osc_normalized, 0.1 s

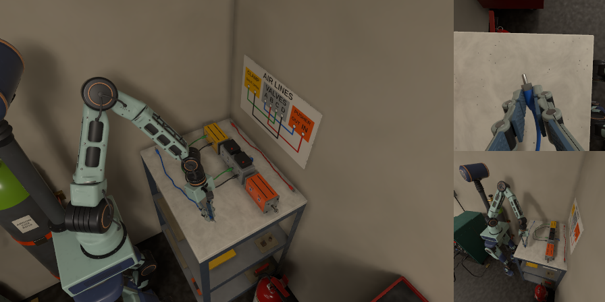R 403 -48 941, 9 -27 -96, -95 -31 0, 13. Base. Camera 132 -599 1947, 37 59 -72, 86 -51 2

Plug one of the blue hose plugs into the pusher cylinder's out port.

[0.086, 0.009, 0.024, 0.007, -0.006, 0.162, 0.99, 0.000, 0.000, 0.000]
